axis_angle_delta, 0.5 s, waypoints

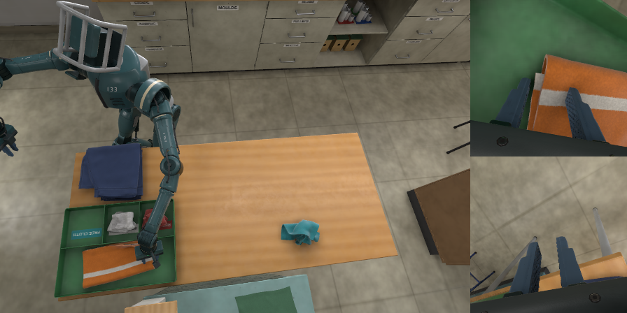R 539 -213 201, 26 1 -97, -92 -31 -25, 20. L 628 536 28, 36 8 -93, 69 -70 21, 44. Base. Camera 509 791 1323, -37 -12 -92, -48 87 8

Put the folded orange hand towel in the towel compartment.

right position: 0.0 0.0 0.0
left position: 0.0 0.0 -0.7; rotation: 0.81 -0.57 0.15 0.1
base: 0.0 0.0 0.0
